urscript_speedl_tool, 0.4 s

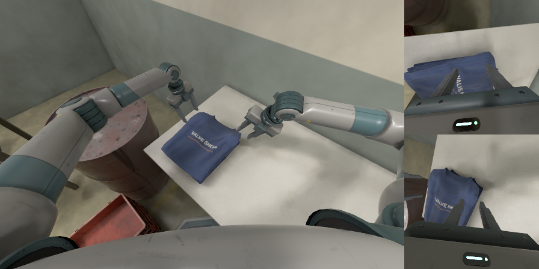R 192 562 400, -25 93 29, 82 36 -44, 48. L -64 611 557, 27 96 0, 61 -17 77, 84. Base. Head -5 55. Camera 1558, 0 82 57, 100 0 0

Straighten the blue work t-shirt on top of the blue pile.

speedl(in_tool([0.009, -0.012, 0.025, -0.08, -0.09, -0.55]), a=5) # right
rq_move(167) # right
speedl(in_tool([0.000, 0.000, 0.000, 0.00, 0.00, 0.00]), a=5) # left
rq_move(88) # left
set_base([0.000, 0.000, 0.000])
set_head([0.00, 0.00])
